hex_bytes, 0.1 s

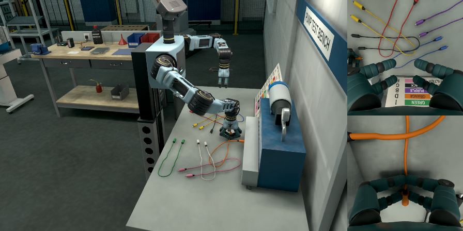R 270 919 1288, 0 100 -1, -96 0 27, 0, tips 19 -5 108, 19 6 108, -19 12 107, -19 -12 107. L 272 722 1573, 0 100 0, 25 0 97, 29, tips 19 23 109, 19 -23 110, -19 -23 110, -19 23 110. Base. Camera 917, -3 50 87, 100 6 0

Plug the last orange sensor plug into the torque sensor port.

85A8366BB800800800FFF800800800800800800800800800800800800800800800800800800BC8800800800800800800800800800800800800800800800
